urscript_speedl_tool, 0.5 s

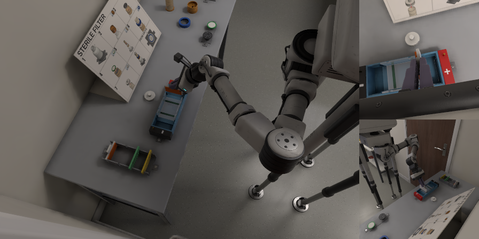R -60 867 588, -61 77 20, 31 -1 95, 5. Base. Camera 1778, -4 89 45, 100 4 0

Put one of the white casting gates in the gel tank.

speedl(in_tool([-0.032, 0.000, 0.033, 0.00, 0.00, 0.02]), a=5)
rq_move(254)
set_base([0.000, 0.000, 0.000])
